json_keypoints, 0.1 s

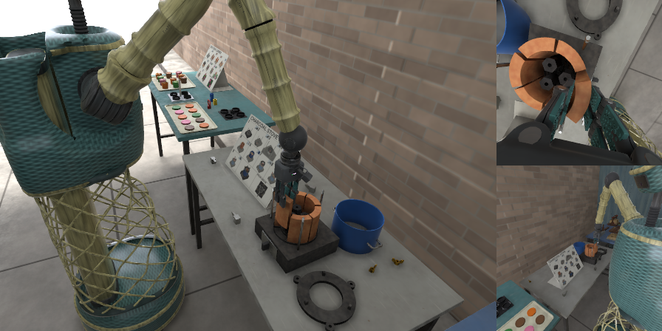R 532 -581 240, 0 0 -100, -100 1 0, 27. Base. Camera 14 -1231 892, 41 73 -54, 88 -47 3
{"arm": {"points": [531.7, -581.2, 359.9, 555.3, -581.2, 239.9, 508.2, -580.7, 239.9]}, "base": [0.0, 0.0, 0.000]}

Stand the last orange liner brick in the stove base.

{"arm": {"points": [531.1, -581.0, 335.0, 548.6, -580.7, 215.0, 514.3, -580.4, 214.9]}}
